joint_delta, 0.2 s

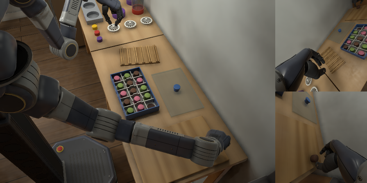R joints 6 37 32 58 20 -69 -95, 617 -332 57, 27 -19 -94, 66 75 3, 18, tips 15 24 125, 15 70 126, 7 43 74, -10 40 66, -21 39 59. L joints 19 19 22 117 27 -112 -45, 399 325 211, 0 0 -100, -94 33 0, 13, tips 15 -33 124, 24 -61 126, 6 -61 126, -10 -40 66, -22 -39 59. Torso joints 726. Base. Camera 249 -578 852, 18 59 -79, 96 -29 0

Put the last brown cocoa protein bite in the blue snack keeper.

R503496500484505516489503t500498500i500502500m500500500r500500500l500500500 L500500500500500500500501t500500500i500501500m500500500r500500500l500500500 B500500500
